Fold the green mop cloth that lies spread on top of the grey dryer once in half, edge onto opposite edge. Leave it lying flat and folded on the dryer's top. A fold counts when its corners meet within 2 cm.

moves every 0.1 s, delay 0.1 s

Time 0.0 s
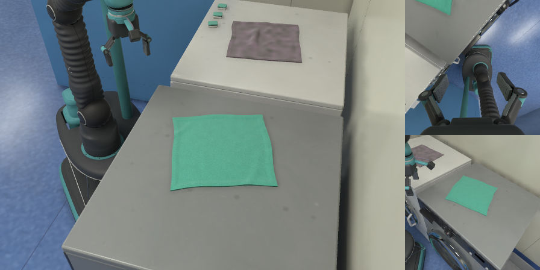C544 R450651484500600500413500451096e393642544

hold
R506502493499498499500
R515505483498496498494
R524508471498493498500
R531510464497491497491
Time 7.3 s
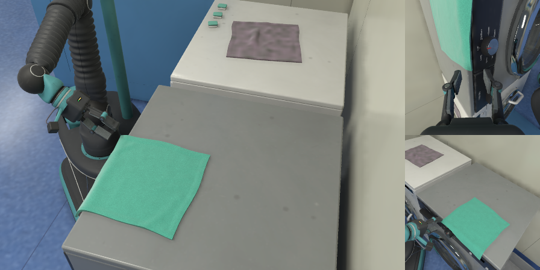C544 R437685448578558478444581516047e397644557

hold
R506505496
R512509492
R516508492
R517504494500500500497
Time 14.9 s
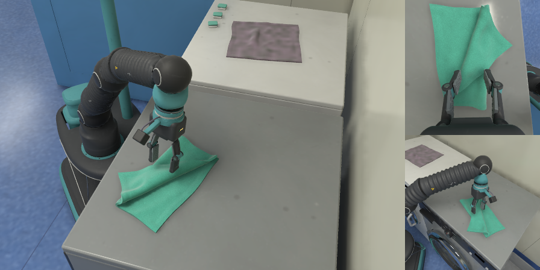C544 R478675411486598485415496553048e436666487

hold
hold
hold
R501508500
R501516500
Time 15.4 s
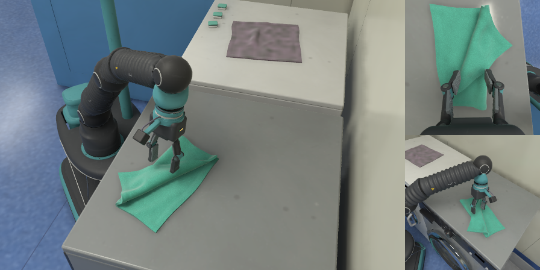C544 R478675411486598485415496553051e436666487

R500517500
R500514500
R500512500
R499509502500499500500
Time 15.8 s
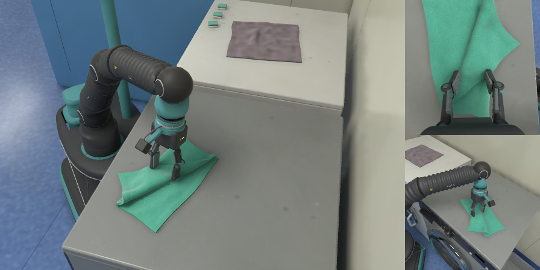C544 R478683411486598485415496553051e433662491

R497505508500496500497
R494503516500493500508
R490502526501490500500
R486503534501487501500
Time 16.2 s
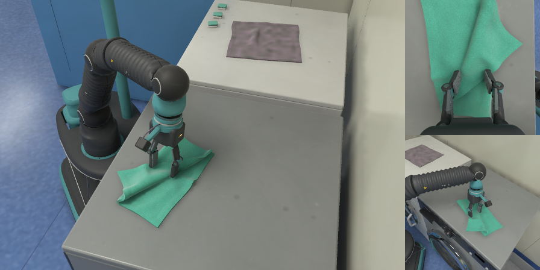C544 R476684415488598483412497547049e429657497

R484503539501487501500
R484503540501489501500
R486503534501493501500
R490500526501496500500
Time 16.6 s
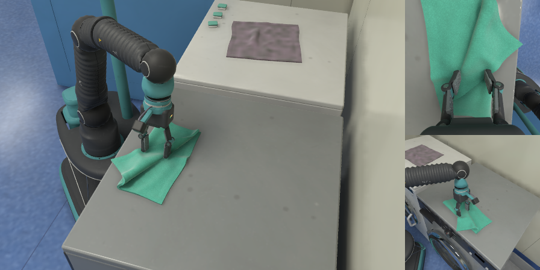C544 R470684431491598482405497532050e418648513

R495490515501497497500
R496479505500498494500
R486478498499499488500
R474487495499498483500
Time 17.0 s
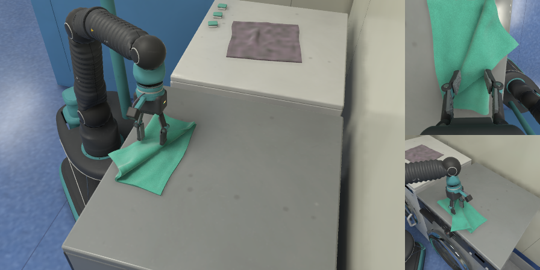C544 R467678436498598481404503528049e412645520

R465494494498498481500
R461499494498498481500
R459501493498498481500
R459502493498498480500
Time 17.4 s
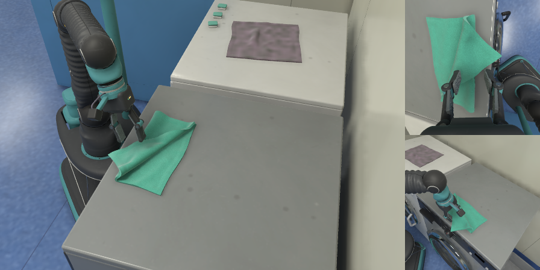C544 R452676433525595479408530525049e401643530

R462503494498498480500
R466504495498498481500
R473507495497498481500
R480509497498498481497
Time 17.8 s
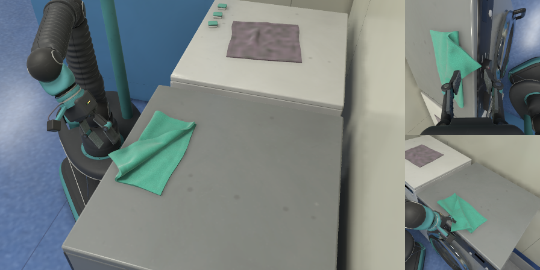C544 R437678431552582478420556521049e397642538

R488512499498498481500
R494513501498498482500
R497511501498499485500
R498509501499499489500
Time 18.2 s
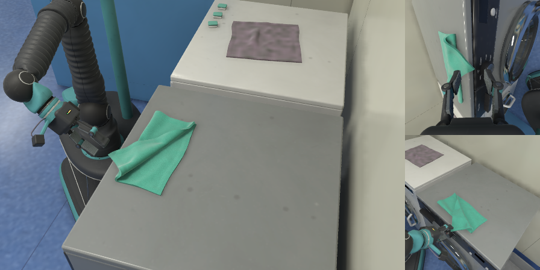C544 R432683431573564477438576517048e396642540

R499505500500499494500
hold
hold
R500500501500500500500
hold
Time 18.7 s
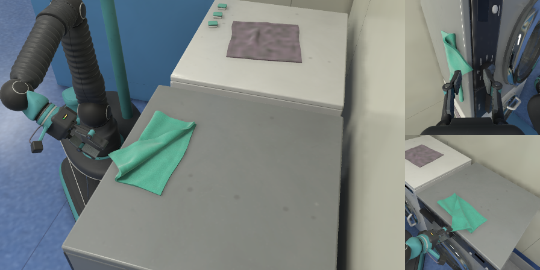C544 R432684431578558478444581516046e396642539

R500500500
hold
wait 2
R507505498
R514510496
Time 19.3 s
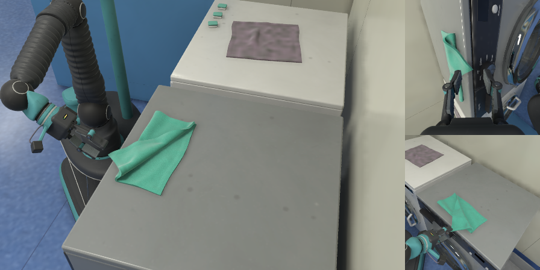C544 R432684431578558478444581516046e396642539

R517509495
R516504495500500500497
R516500495
R515498496500500500491
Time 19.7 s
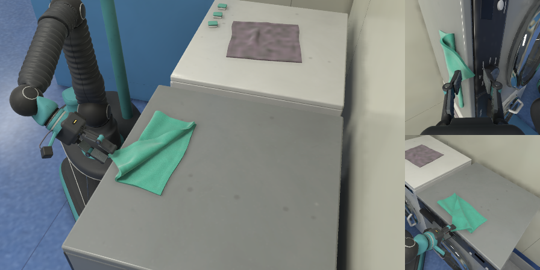C544 R438687429578558478444581516046e396642537

R509493498
R502489500500500500480
R497490501
R495495501500500499485
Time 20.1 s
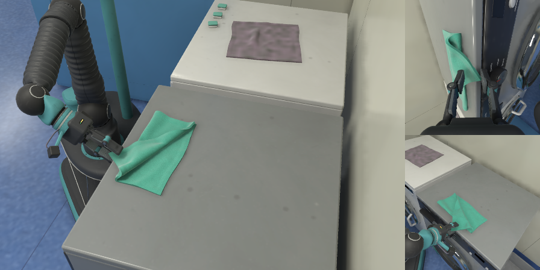C544 R442685428578559478444581516028e396642537

R494501501
R493504502
R495504501
hold
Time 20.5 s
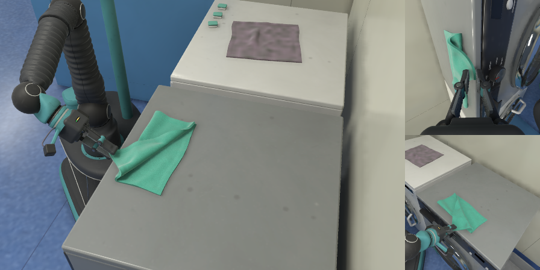C544 R440685428578558478444581516013e396642537

hold
R500500500500500501486
hold
hold
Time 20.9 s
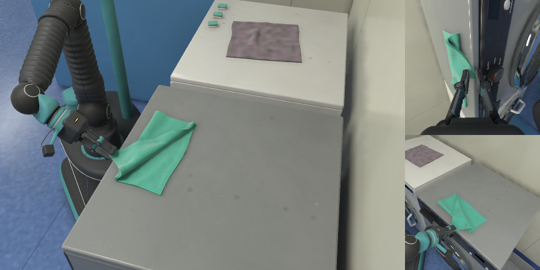C544 R439685428578558478444581516013e396642537

hold
hold
hold
R501500500
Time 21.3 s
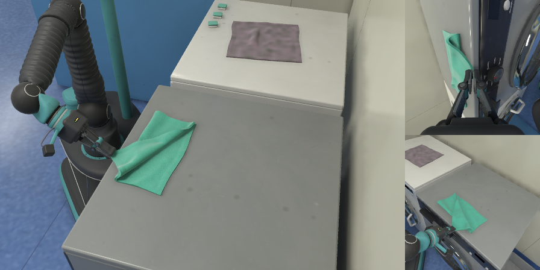C544 R439685428578559478444581516002e396642537

R502496499501502504500
R503491498503504509500
R505486497504506513500
R506484496506507515500
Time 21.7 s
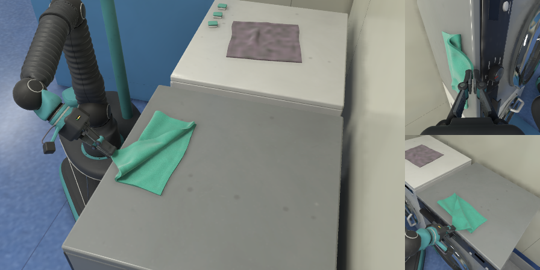C544 R440683428574564477439577519002e396642538

R508484494507509515500
R510486492507511514500
R511488492507513513500
R511489491507513512500
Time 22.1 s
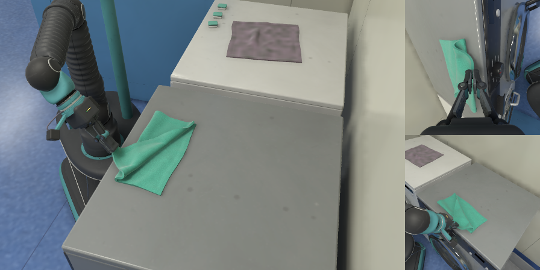C544 R444677426555580476428560534002e397642534

R512490490507514511500
R513491490507514511500
R513491490507514511500
R514492489508514510500
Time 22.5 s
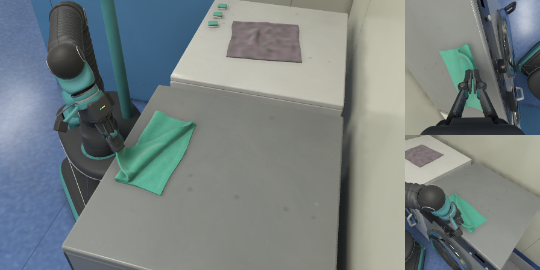C544 R448672422535590475428543554002e401643526

R514495487508515509500
R515497486509515508500
R516498486509515507500
R517500485509516507500
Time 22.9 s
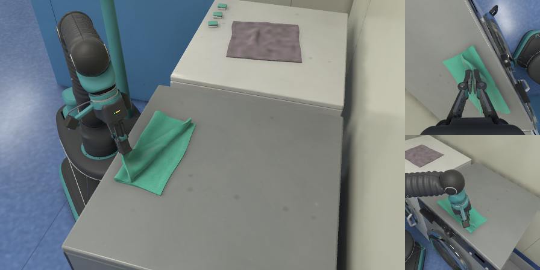C544 R454669417518597481437526573002e409647511

R519502483508516506500
R522506480507516505500
R524511478505515503500
R525515477502513501500
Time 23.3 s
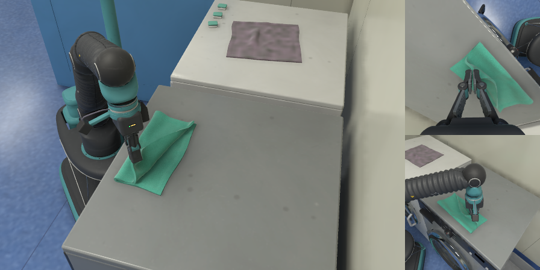C544 R462670409505599489454512588002e421657492

R522516480500508500500
R517515484
R510509490500501499500
R504504496
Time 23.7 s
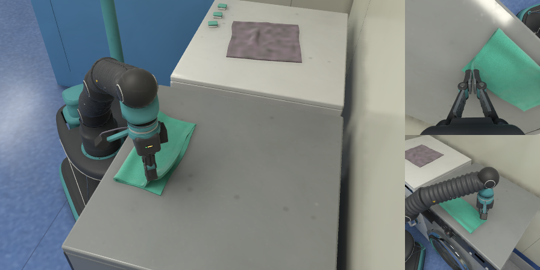C544 R472676401503600491466510593002e430669478

hold
hold
hold
R503503498
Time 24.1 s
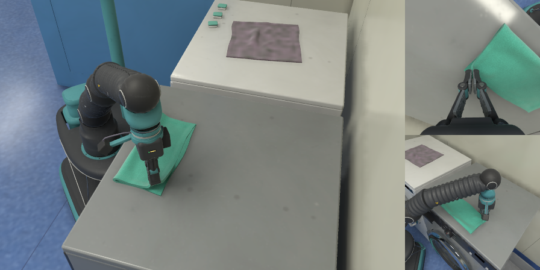C544 R473677400504600491466510594002e431671477

R505506496
R506509495
R505507495500501500528
R504505497
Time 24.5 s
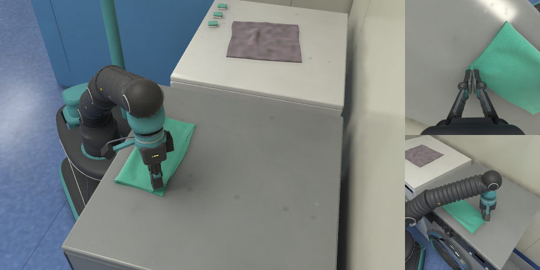C544 R475680399504600491467510594002e432672476

hold
hold
hold
hold
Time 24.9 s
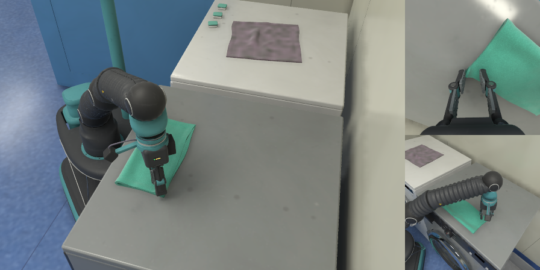C544 R475681398503600491467510594030e433673475

R500498500499500500506
R500491499496500499500
R499484499493499498512
R490479498492496496500
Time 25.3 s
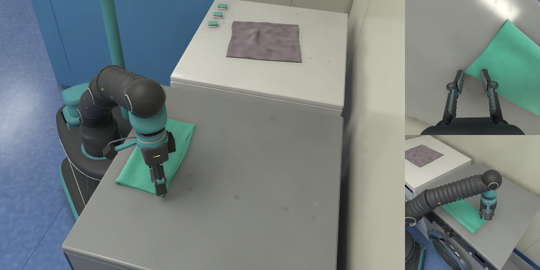C544 R475678398504599487467514593038e433672476

R480479498493493496517
R469479499494489496500
R462480500495486496519
R457480500496485496500
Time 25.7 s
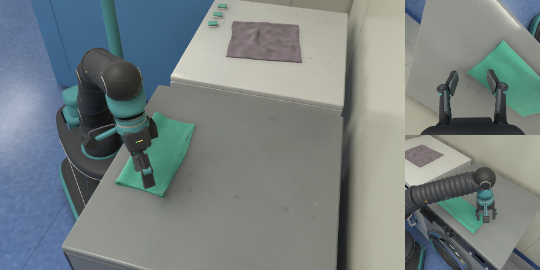C544 R466670397512597479457524587063e424663484

R456481500496484496520
R456482500497484496500
R457482500497485497514
R464486499497487498500
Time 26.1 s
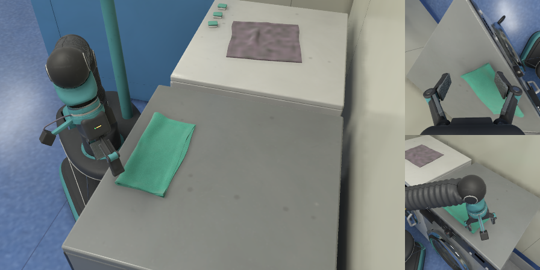C544 R447662397523595478440532573090e412657490

R473489500498490498500
R486495500499495499500
R495499500
hold
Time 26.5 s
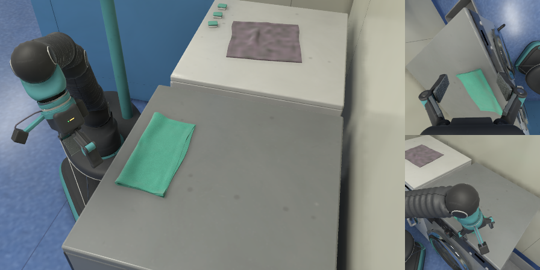C544 R438658397528593478432535565096e406656490

hold
hold
hold
hold
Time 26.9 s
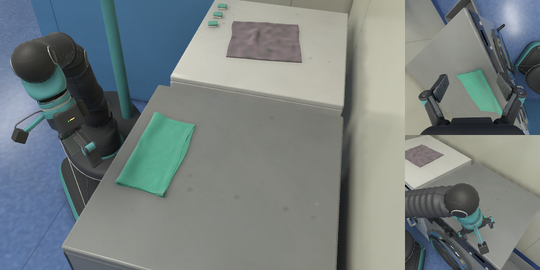C544 R438658397528594478433535565096e406656490

hold
hold
hold
hold
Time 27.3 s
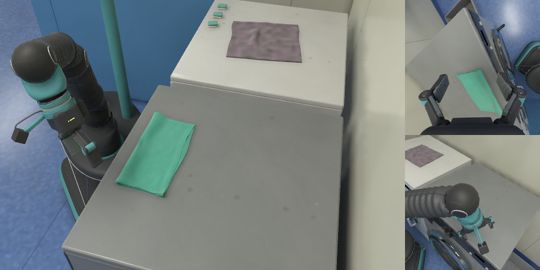C544 R438658397528594478433535565096e406656490

done
